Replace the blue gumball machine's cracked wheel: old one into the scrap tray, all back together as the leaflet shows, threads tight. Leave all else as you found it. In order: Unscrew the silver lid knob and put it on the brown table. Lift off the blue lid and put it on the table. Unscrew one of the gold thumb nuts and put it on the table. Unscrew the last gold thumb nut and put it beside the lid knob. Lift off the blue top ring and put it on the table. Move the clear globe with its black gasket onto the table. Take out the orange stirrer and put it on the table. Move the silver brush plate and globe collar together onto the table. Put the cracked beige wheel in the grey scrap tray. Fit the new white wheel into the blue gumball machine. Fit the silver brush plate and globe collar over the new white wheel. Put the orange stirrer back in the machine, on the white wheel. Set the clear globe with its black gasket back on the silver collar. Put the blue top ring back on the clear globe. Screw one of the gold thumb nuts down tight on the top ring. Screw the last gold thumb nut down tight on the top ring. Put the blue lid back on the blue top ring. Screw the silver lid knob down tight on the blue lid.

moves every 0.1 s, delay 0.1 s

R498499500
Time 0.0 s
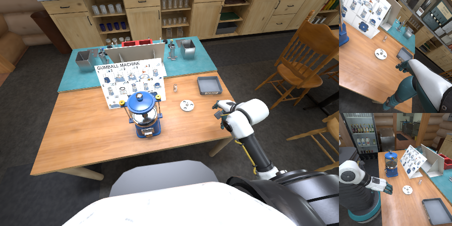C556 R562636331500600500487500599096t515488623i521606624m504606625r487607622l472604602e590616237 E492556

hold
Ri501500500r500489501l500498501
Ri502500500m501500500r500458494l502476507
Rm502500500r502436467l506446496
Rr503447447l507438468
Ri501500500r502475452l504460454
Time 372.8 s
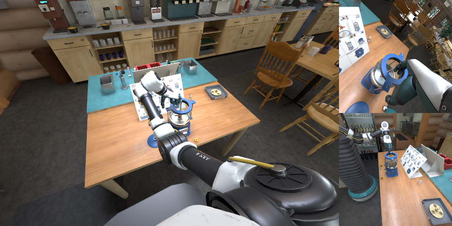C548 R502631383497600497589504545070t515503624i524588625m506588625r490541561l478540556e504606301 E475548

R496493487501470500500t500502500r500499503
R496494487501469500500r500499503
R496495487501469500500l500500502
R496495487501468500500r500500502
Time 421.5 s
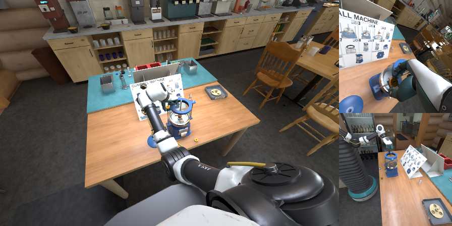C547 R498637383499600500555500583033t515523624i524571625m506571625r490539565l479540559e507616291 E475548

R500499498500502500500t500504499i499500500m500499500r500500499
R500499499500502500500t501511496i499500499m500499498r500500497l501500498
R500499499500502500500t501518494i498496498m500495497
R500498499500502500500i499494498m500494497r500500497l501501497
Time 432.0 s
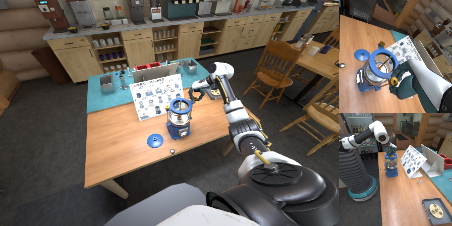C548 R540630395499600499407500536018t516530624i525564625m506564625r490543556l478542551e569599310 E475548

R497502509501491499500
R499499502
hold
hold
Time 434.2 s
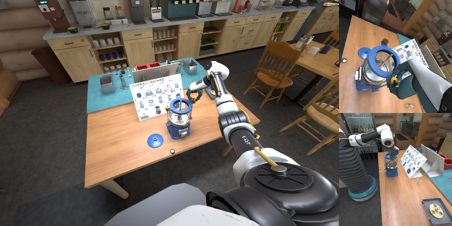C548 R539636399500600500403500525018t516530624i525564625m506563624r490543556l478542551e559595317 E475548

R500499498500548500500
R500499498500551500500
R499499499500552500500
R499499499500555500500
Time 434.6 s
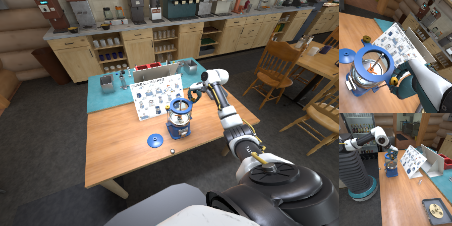C547 R539636399500600499431500572018t515531624i523564626m506564624r490543556l478542551e565605307 E475548

R499499499500558499500
R500499499500561499500
R500499499500562499500
R500499499500563499500
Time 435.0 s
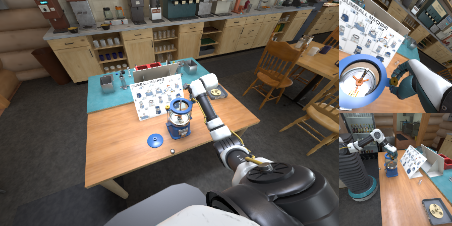C547 R539636399498600499498501600018t515531624i523564626m506564624r490543556l478542551e555614301 E475548

R500499499499563499500
R501499499499562499500
R501499498499561499500
R501499498499555498500
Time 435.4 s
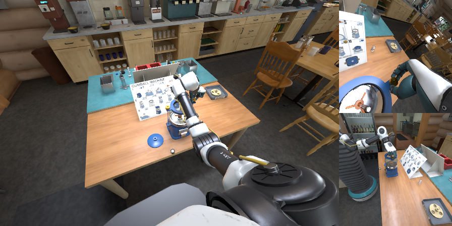C547 R539636399498600500573502568018t514530624i523563626m506563624r490543556l478542551e535612306 E475548

R500499498499547499500
R500499498499541499500i499490496m501495499
R501499498500535500500
R501499498500528500500
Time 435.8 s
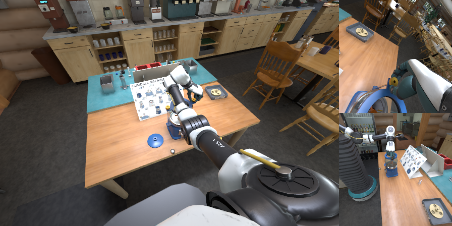C548 R539636399499600500600501508018t514530624i523563625m506563624r490543556l478542551e524597317 E475548

R501499498500523500500
R501499498500515500500
R501499497500507501500t504520494
hold
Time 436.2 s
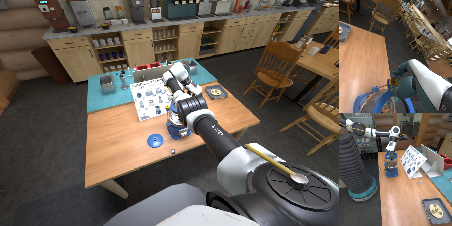C548 R539636399500600500597500476018t513530624i524562625m507563625r490543556l478542551e520581325 E475548

hold
R500499497500499500500t504517495i498492498
Rt501507498i499497499m500498499
R500499498500498500500t500499500i500501500m500501500
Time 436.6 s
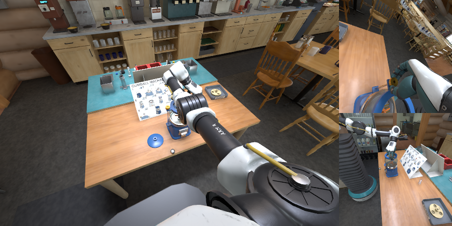C548 R539636399500600500597500474018t514529624i524562625m507563625r490543556l478542551e520580325 E475548

R500499499500496501500t499497500i500502500m500503500
R500499499500489501500t499496500i500505500m500505500
R499498498500481500500t500494500i500508500m500508500r500499502l501498502
R499498497500476500500t501495500i500506500r500498506l501498503
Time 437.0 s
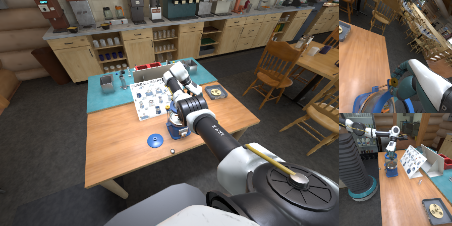C548 R539636399499600500598501480024t513526624i524565625m507566625r490543556l478542551e520584324 E475548

R499498498501475500500t502497500r500499505l501498506
R500498498501473500500r500499503l500499505
R500498498500464500500r500500502l500499503
R499498499500453500500r500500502l500500502
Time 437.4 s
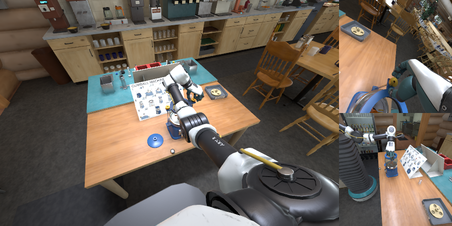C548 R539636399499600500599501513035t515522624i524571625m507572625r490541561l479539556e524599316 E475548

R500498499501445500500r500500502l500500502
R500498498501441500500r500500502
R501498498501440500500r500500502
R500498499500439500500
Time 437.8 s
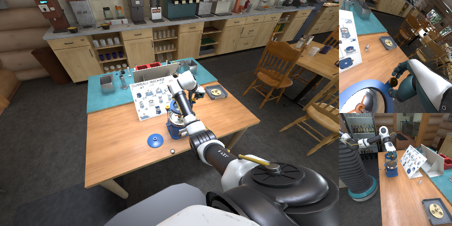C548 R539636399500600500568500573035t515522624i524571625m507572625r490541564l479539559e535612305 E475548

R499498499500439501500r500500502
R499498499500439501500r500499501
R499498499500440501500
R499498499500442501500
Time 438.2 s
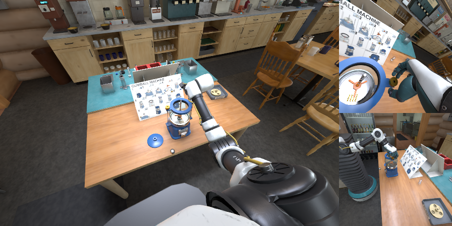C547 R539636399501600499493501600035t515522624i524571625m507572625r490541566l479539559e555614301 E475548

R499498500500445502500
R500498500500447502500
R500497500500450501500
R500497499500456501500
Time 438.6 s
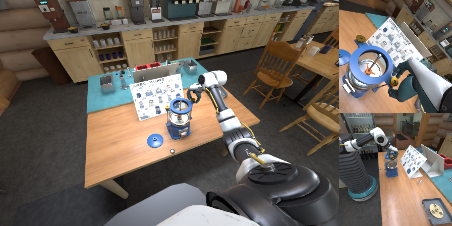C547 R539636399501600500427501568035t515522624i524571625m507572625r490540566l479539559e564605307 E475548

R499497499500462501500
R500498498500465501500
R499497498500469500500
R499497498500474500500
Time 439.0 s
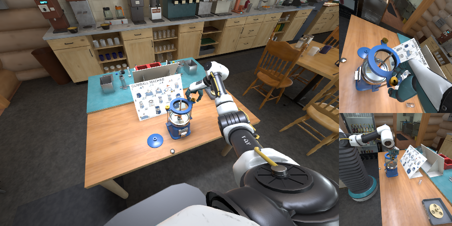C548 R539636399500600500402500521035t515522624i524571625m507572625r490540566l479539559e557593318 E475548

R498497497500482500500
hold
hold
hold
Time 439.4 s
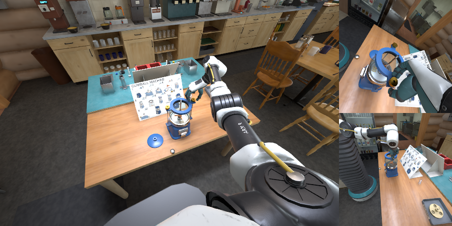C548 R539636399499600500400499495035t515522624i524571625m507572625r490540566l479539559e550580326 E475548

R500497497
Rt500501500
Rt500512500i500489500m500489500
R499498497500501500500
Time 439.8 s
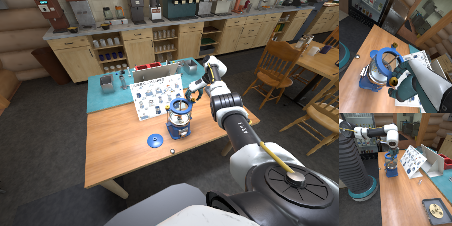C548 R539636399500600500400500495035t515522624i524571625m507572625r490540566l479539559e550580326 E475548

Rt500505500i500496500m500495500
R500498497500502500500t501503498i499500499r500500499
R500498497500502500500t501511496i498496498m499499498r500500497l500500498
R500498497500502500500t502518494i498492497m499494497l501500497
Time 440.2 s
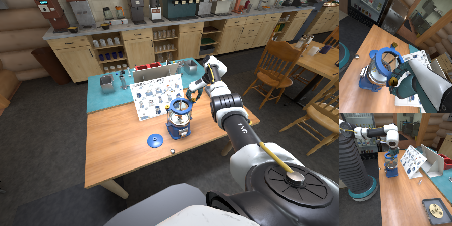C548 R539636399499600499400499496022t515528624i524565625m507565625r490540566l479539559e550581326 E475548

R499497497501508499500t502516495i499491497r500500497
R499497498501517499500t502516495i499489497m500493498r500500497l501501497
R499497497500523500500
R499497497500525501500r500500497l500500498
